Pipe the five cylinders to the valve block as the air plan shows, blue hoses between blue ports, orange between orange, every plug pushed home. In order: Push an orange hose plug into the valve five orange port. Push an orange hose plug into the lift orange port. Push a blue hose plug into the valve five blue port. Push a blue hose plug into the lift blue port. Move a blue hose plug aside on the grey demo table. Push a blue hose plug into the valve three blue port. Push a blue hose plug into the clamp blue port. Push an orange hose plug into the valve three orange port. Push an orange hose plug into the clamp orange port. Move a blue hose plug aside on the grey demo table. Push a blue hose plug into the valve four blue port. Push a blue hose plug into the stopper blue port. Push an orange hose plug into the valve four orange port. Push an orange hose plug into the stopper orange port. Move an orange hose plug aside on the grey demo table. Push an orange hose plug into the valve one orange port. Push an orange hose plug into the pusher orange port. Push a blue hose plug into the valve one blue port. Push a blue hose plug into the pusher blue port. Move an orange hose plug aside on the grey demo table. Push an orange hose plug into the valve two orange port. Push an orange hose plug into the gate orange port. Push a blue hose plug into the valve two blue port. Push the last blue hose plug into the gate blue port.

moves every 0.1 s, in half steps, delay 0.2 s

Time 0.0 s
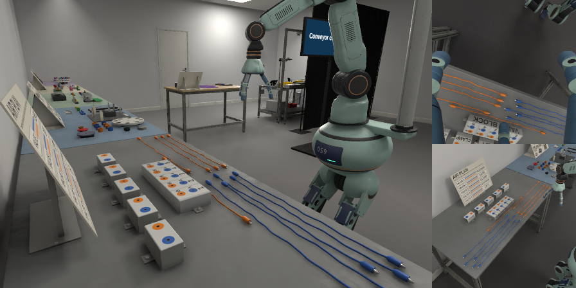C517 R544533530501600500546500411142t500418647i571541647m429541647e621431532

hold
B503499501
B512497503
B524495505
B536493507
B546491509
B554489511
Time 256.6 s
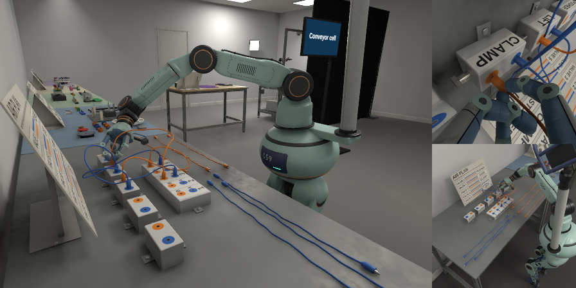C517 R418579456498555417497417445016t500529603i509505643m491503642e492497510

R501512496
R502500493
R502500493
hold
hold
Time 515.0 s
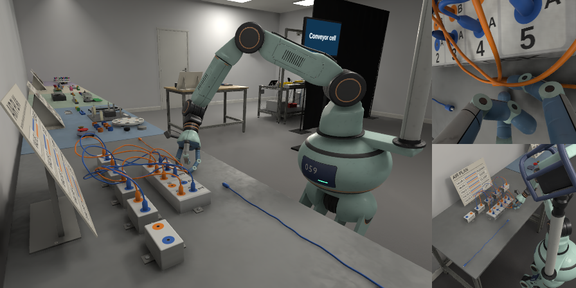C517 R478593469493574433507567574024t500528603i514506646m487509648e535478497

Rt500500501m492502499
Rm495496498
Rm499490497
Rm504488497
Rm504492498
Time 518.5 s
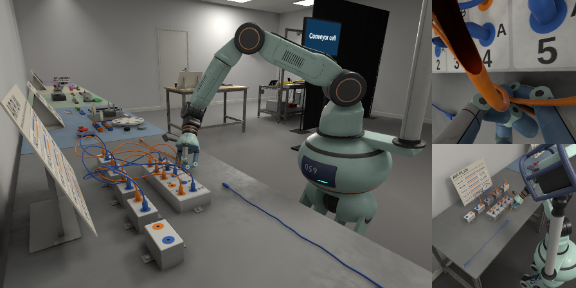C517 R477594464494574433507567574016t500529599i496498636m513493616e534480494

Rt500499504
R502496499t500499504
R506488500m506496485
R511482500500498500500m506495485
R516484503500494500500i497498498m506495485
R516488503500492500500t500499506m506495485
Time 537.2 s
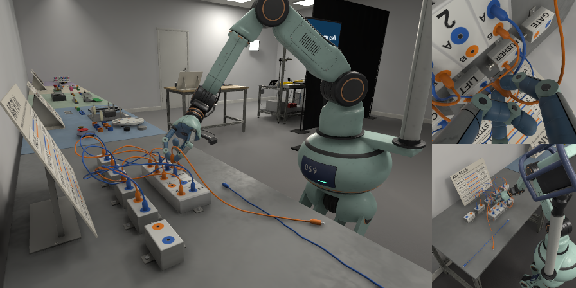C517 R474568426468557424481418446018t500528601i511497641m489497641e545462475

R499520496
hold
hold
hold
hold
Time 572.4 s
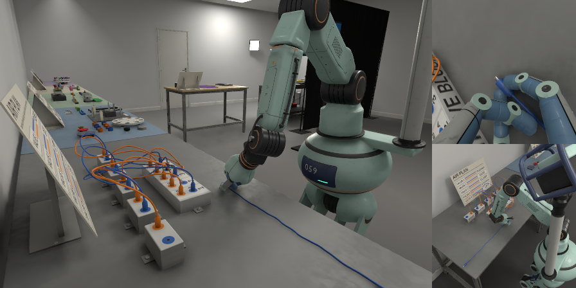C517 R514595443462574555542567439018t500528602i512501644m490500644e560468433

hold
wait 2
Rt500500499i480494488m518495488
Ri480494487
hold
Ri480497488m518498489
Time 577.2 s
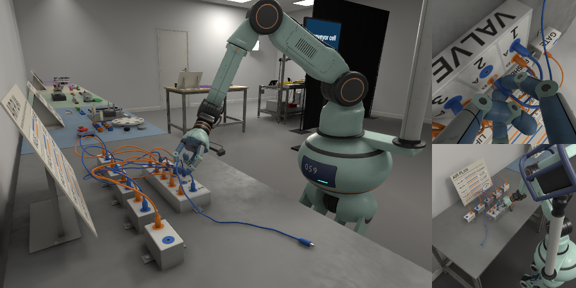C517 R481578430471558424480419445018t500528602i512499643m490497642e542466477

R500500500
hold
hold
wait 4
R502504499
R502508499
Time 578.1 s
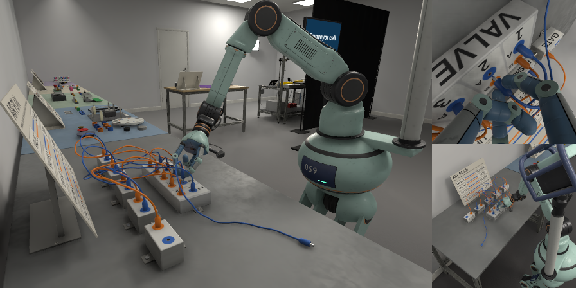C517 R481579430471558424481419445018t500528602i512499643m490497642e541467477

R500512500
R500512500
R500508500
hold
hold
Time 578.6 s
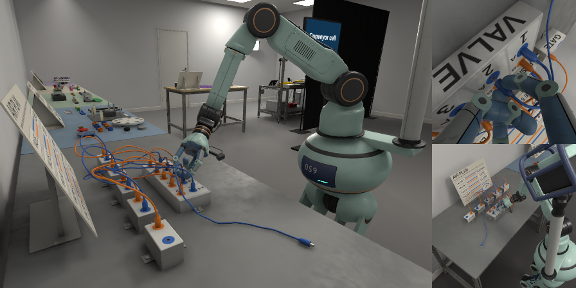C517 R481582430471558424481419445017t500528602i512499643m490498642e540468477

R500508500
R501512502
R501514502500498500500
R502514499
R502514499
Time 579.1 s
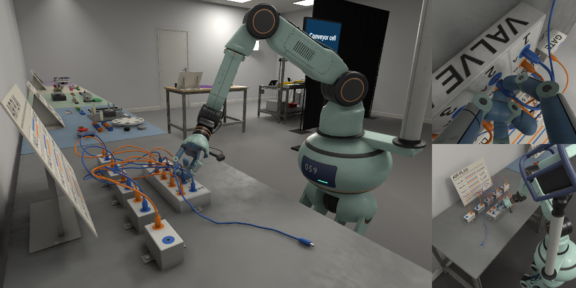C517 R481582430471558424481418446017t500528602i511501643m490500643e539469477

hold
R499506498
R499498498
hold
hold
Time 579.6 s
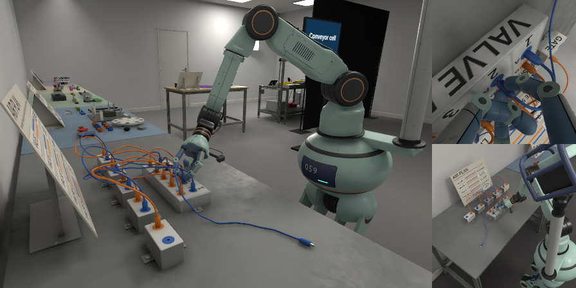C517 R481583431471558423481418445017t500528602i511502643m490501643e539470477

hold
Ri499501497m500502498
Ri510506499m490506499
Ri510506498
Ri510506498m490506498
Rt500500501i502504503m497504503
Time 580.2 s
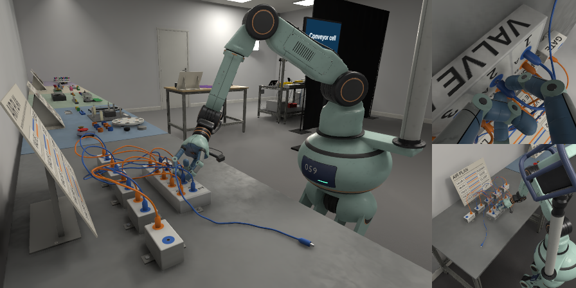C517 R481583430472558424481418445024t500528602i516504641m485503641e539470477

Ri496501504m503503504
Ri492499503m507501503
Ri495499503m505500503
Ri497500502
hold
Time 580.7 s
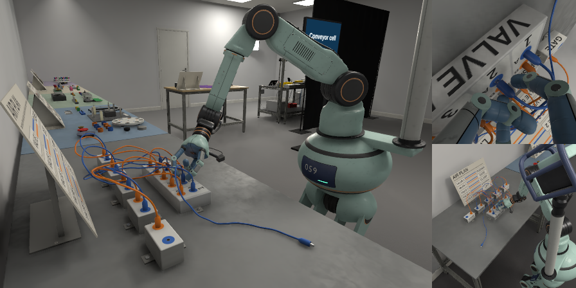C517 R481583430472558424481418445028t500528603i517508645m484508645e539470477

Rm501500500
hold
R500498500
R501488504
R504480505
R504484505
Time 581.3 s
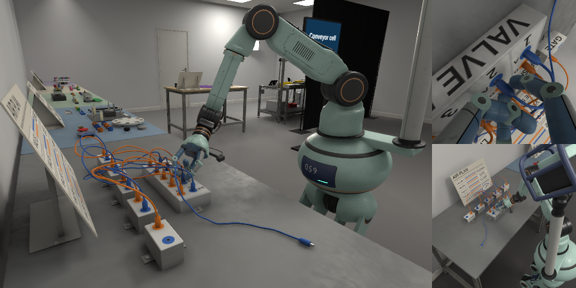C517 R481583430472558424481418445026t500528603i515508646m485508646e539469477

R501494502
hold
hold
Ri490495499m510495499
Ri480489487m520489487
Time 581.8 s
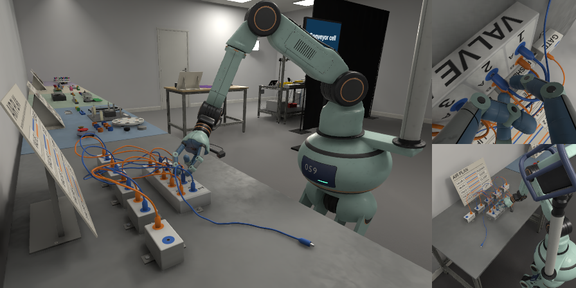C517 R481580431472558424481418445026t500528603i515508646m485508646e541467478

Ri480489487m520489487
Ri481489486m520489486
Ri479493485m521493485
Ri478495485m521495485
Rt500500499
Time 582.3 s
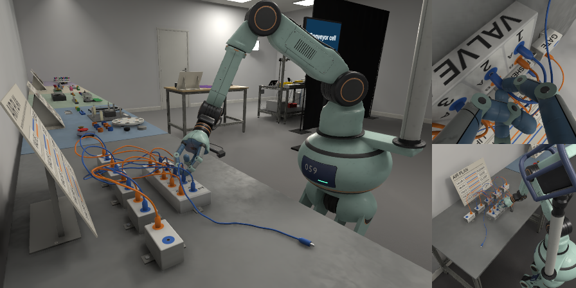C517 R481579431471558423481418445014t500528603i508501643m492500643e541467478

Ri479496486m521496486
hold
hold
R499506498
R501506496
R501514496
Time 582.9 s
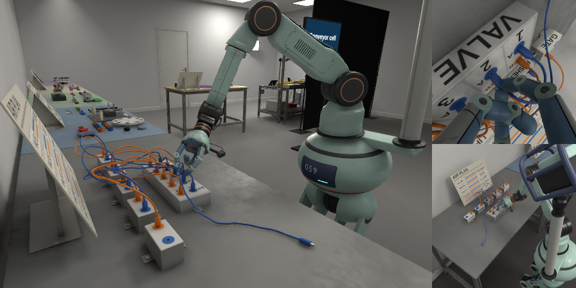C517 R481579431471558423481418445014t500528602i508501643m492500642e541467478

R500522500
R501526502
R501530502
R499526498
Rt500500499
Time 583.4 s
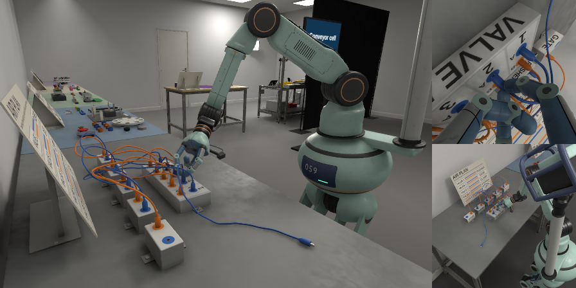C517 R481581431471557423482418446015t500528602i508504643m492504643e540468478

R501512496
R500502494
R500502494t500500501
Ri479492486m521492486
R499506498
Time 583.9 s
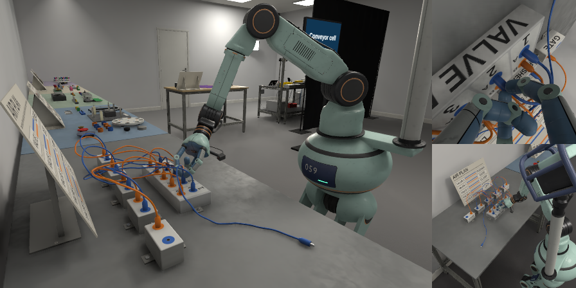C517 R481582431471557423482418446016t500528601i508506643m492505643e540469478

hold
Ri497500497m504500496
Ri510506499m490506499
hold
Rt500500499i510505498m490505498
Ri506503503m495503502
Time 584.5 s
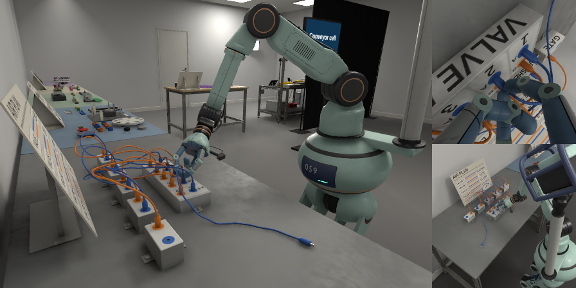C517 R481582431472558423481418445018t500528602i510506642m490506642e540469477

Ri500500504m500500504
Rt500500501i496498503m505498503
Ri496498503m504498503
hold
hold
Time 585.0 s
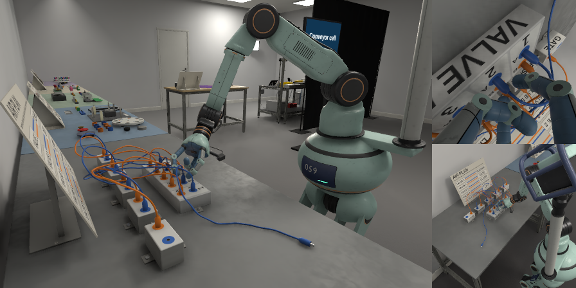C517 R481582431472558424481418445030t500528601i518510645m482510644e540469477

Rm501500501
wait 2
R508486521
R515466541
R518446549
R516432543
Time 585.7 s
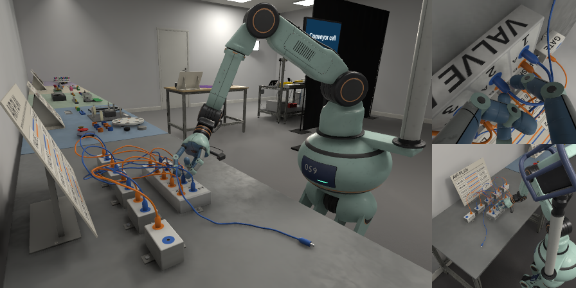C517 R482581432471558424481419445026t500528602i515509647m485509647e540468478

R510424526500500500500
R503420509
R500424500
R500436500
R500462500
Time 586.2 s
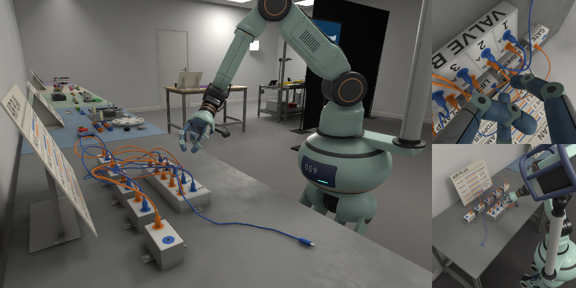C517 R485562441471558424481418445026t500528602i515509647m485509647e551454483

hold
hold
hold
R528498473
R558496444501504496500
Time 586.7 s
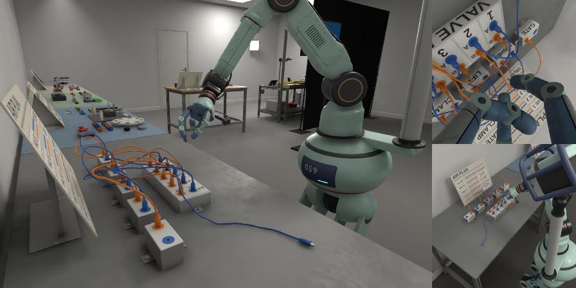C517 R485554441471558424481419445026t500528602i515509647m485509647e557449483

R576492429506518476500
R581492425512534457500
R578492427514542446500
R571492431514544444500
R564492436514542446500
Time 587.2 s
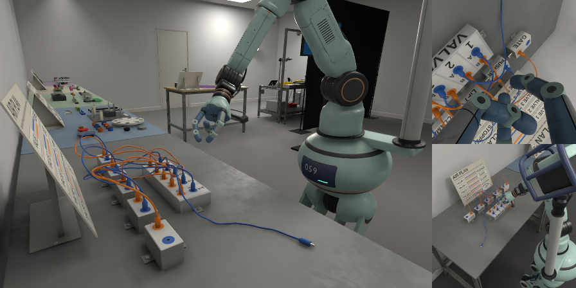C517 R500553427472566430460426446026t500528602i515509647m485509647e568441475

R560492437513540448500
R558494438513540448500
R560496437512542446500
R565498434511544443500
R568506430514546439500
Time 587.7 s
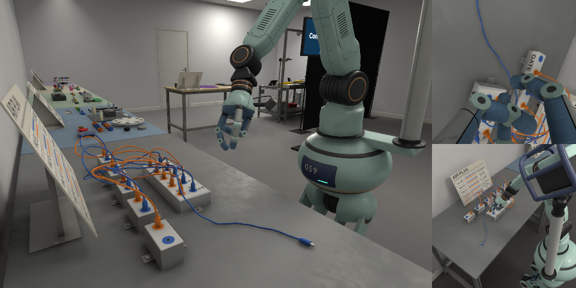C517 R518551409487584448414464464026t500528602i515509647m485509647e581436467

R572518429516548434500
R570536430516552432500
R565554434516552432500
R554574448516552432500
R537592463516552432500
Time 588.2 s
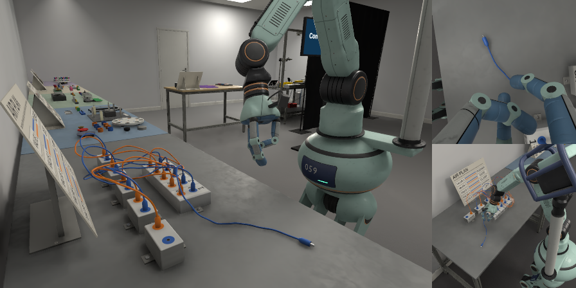C517 R537555391517590460402521505026t500528602i515509647m485509647e577441456

R525596474512546440500
R517590483510538452500
R513574489506526470500
R510560492
R506538493
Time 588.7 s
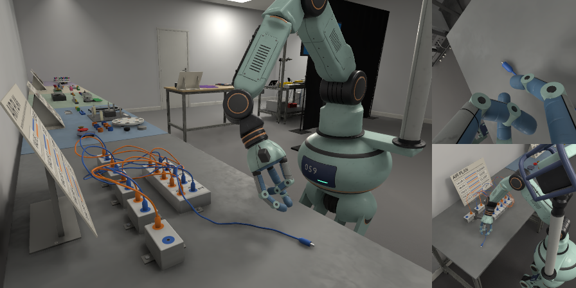C517 R548577381548577457439564547026t500528602i515509647m485509647e560461441

hold
hold
hold
R514504491499498498500
R528510479499496498500
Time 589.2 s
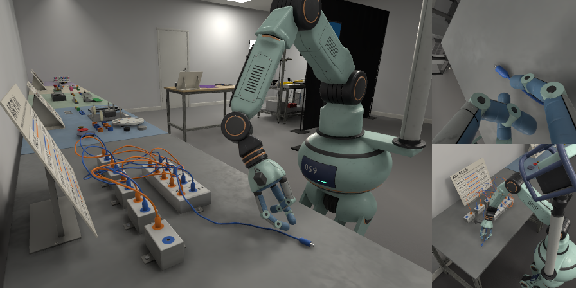C517 R549586379549575455445567550026t500528602i515509647m485509647e556467438

R535512472500494500500
R533512475500494500500
R520520484500496500500
R507526495
R500526500
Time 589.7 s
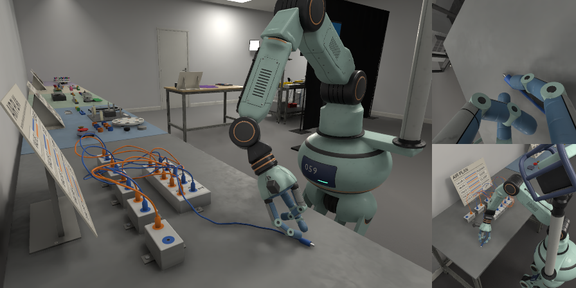C517 R556588374551574457443567548026t500528602i515509647m485509647e558469434

R501524502
R500516500
Rm499503501
R502506499i500506502m498507502
Ri501510503m497510503
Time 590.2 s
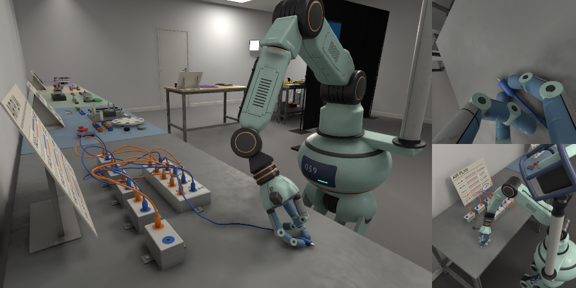C517 R557594373552574457443567547023t500528602i515505645m486505645e557473432

Ri489501500m509502501
Ri479492487m521492488
Rm519493488
Ri482495488m517496489
Ri484500491m516500491
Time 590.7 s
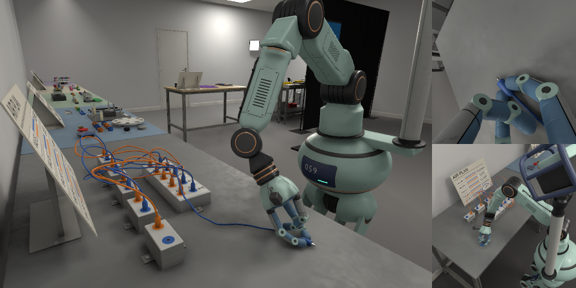C517 R557594374552574457443567547018t500528602i511502645m489502645e557473432

Rm517501492
Ri485501493m517500492
hold
hold
hold
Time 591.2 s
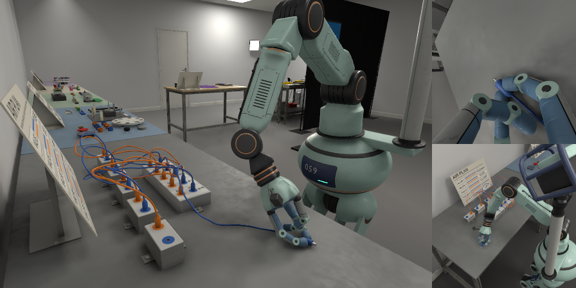C517 R557594373552574457443567547018t500528602i510500643m488502644e557473432

hold
Rt500500499i510506499m490506499
hold
Rt500500501i510505498m490505498
Rt500500501i507503500m488507500
Ri501500501m490507502
Ri498499501m493507505
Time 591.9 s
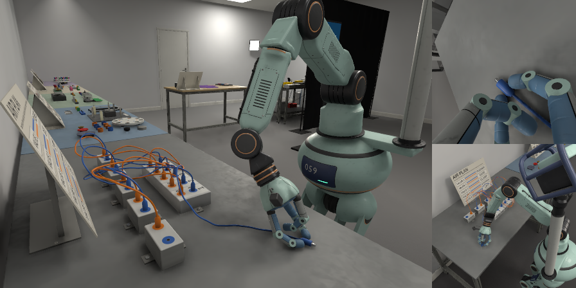C517 R557594373552574457443567547029t500528602i519505641m482505642e557473432

Rm503503504
Rm512500502
Rm514501502
Rm514502501
hold
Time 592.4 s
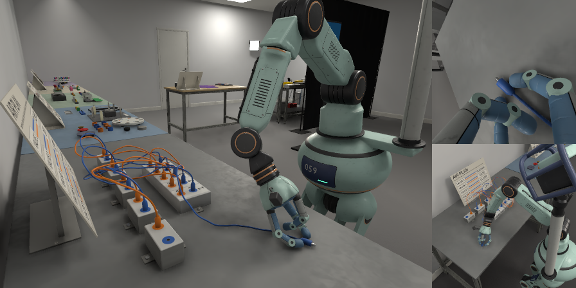C517 R557594374552574458443567547030t500528602i519505642m480506643e557473432

Rm500505502
Ri499500500m489506502
R498498501m488504500
R490476508m487501498
R480452516m487500497
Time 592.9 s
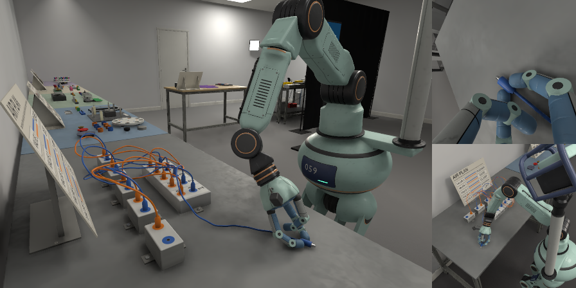C517 R557594373552574457443567547023t500528603i519505642m491505644e557473432

R468456524i499501502m496501501
R465476528t500500499i498502504m503502504
R476492517i498502504m509502503
R491498505i498502502m507501502
Ri498501501
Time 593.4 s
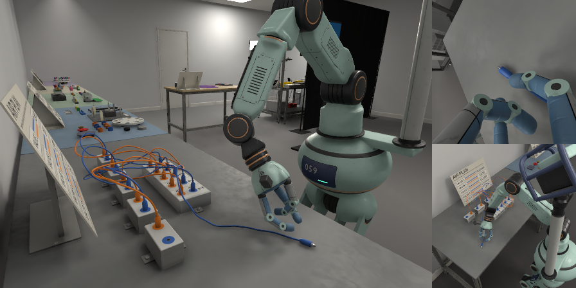C517 R551586378551574457443567547031t500528602i518506644m478507644e556468437

Rt500500501
R501502497m501500501
R514506486500494500500
R527510475500486500500
R536512470500484500500
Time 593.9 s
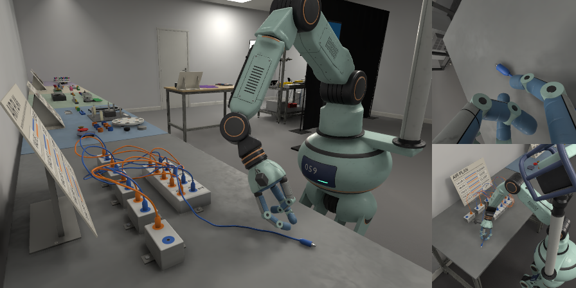C517 R550586379552574458443567547026t500528602i515508646m484508646e556468438

R532514471500486500500
R519518482500490500500
R507526495
R500528500
R500524500
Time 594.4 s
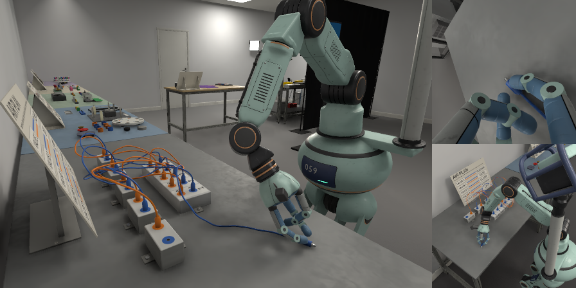C517 R557590373557574464437567540026t500528602i515508646m485508647e558472431

R500514500
Ri500503502m500504501
Ri501507503m499508502
Ri502511504m499512503
Ri503514504m498516503
Ri491504501m510504501
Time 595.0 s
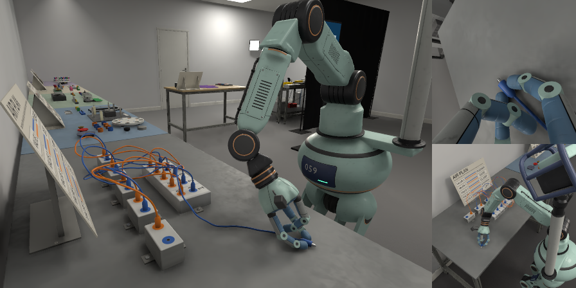C517 R557594373556574464438567540023t500528602i514505646m485505646e556476430

Ri479491487m521492487
hold
Ri482495488m517495489
Ri483500491m516500492
hold
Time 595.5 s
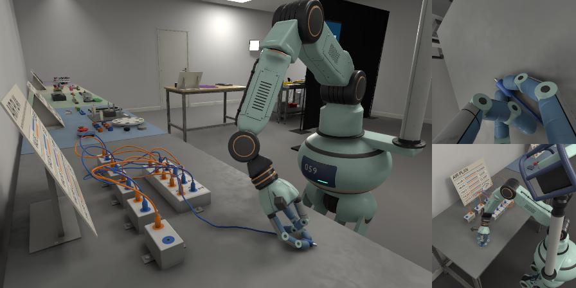C517 R557594372557574464438567540018t500528602i511500644m489501644e556476430

hold
hold
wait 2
Rt500500499i481494488m519493487
Ri481494487m520493486
Rm520494487
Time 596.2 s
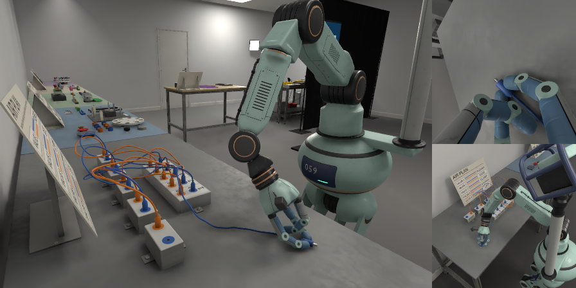C517 R557594372556574464437567540018t500528602i512501644m489502644e556476430

Rt500500501i481497489m518498490
Rm517501492
Ri480497488
hold
hold
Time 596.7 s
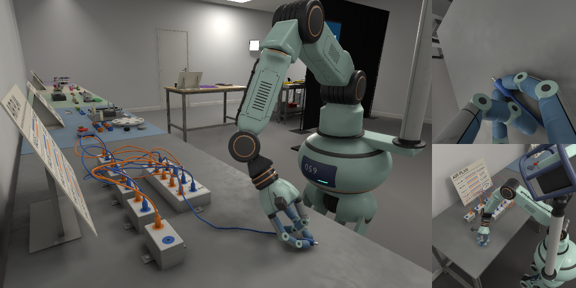C517 R557594373556574464437567540018t500529602i512499644m490497641e556476430

hold
Rt500500499i486500495m514500495
Ri479496487m521497486
hold
Ri478494485m520497486
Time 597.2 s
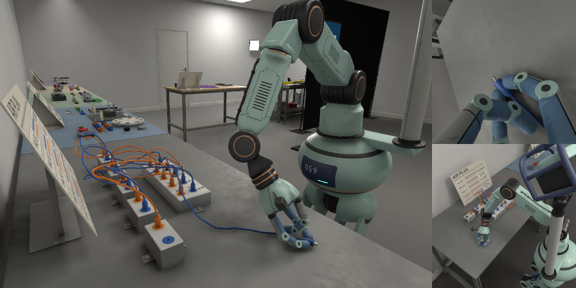C517 R557594373556574464437567540018t500528602i512500644m490497641e556476430

Rt500500501i479495486m519500488
hold
Rm519502489
hold
hold
hold
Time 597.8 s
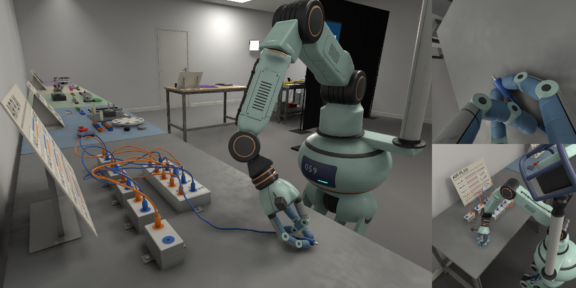C517 R557594373556574464437567540018t500528603i512499643m491494639e556476430

Rt500500499i498501497m496504503
Ri510506499m486508503
Ri510506498m487507502
Ri511506498m487507501
Rt500500501i502504503m497506504
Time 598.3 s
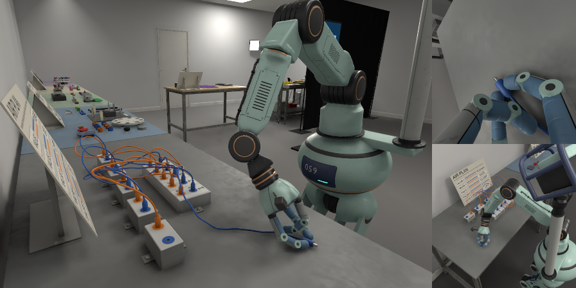C517 R557594373556574464437567540025t500528602i516502641m483499642e556476430

Ri495502504m504505504
Ri490501502m509505503
Ri485502502m516507502
Ri485504501m519510501
Ri487504501m515512501
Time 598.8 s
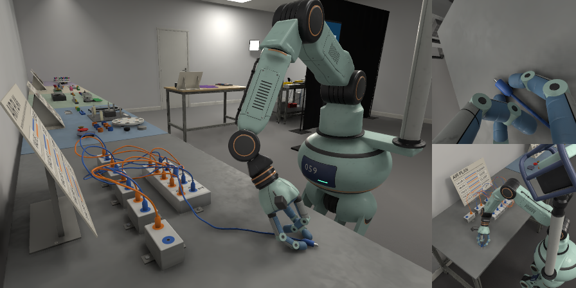C517 R557594373557574464438567540026t500529603i515506644m482504645e556476430

Ri493507502m511515500
Ri497509501m506517498
R500506500i502510499m500520498
R489484506t500500499i507511498m499520497
R475460513i507510498m497518497
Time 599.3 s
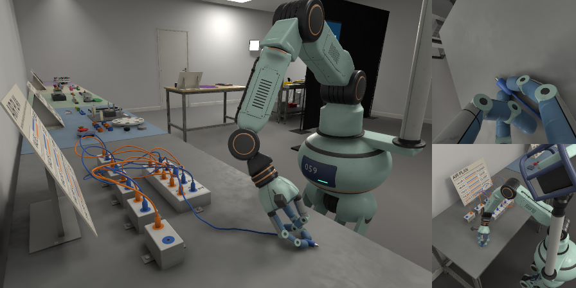C517 R557593373557574464438567540021t500528603i511507647m487507647e556475430

R465460521i509504498m493506498
R462476525i502496500m496490501
R476490515i498493501m499486502
Ri495493501m502489502
Rt500500501i496496501m503494501
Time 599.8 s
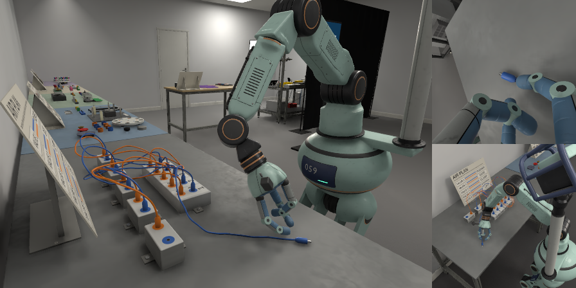C517 R550586377556574464437567540036t500529602i520514645m482518645e556471435

R500500500
hold
hold
hold
hold
R506504493500486500500
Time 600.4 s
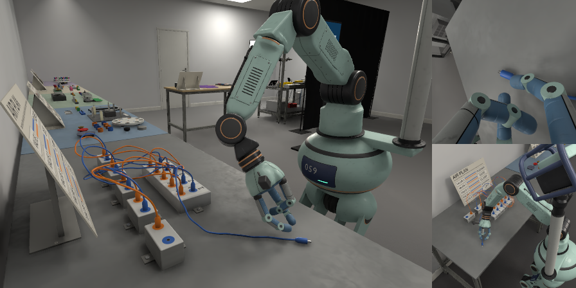C517 R550586378556574464437567540027t500529603i515509647m485509647e555471436

R515508488500472500500
R519510487500466500500
R517508487500466500500
R517508487500466500500
R517510487500468500500
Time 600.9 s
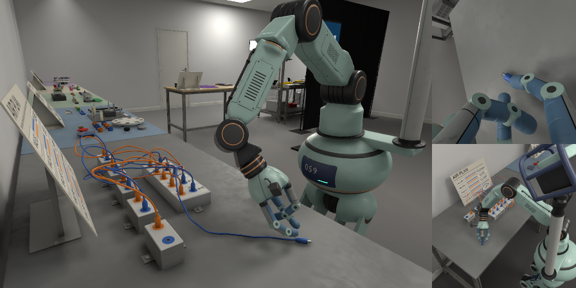C517 R553587376562574476431567527027t500529603i515509647m485509647e555475432

R510518492500480500500
R504526499
R500528500
R500524500
R500514500
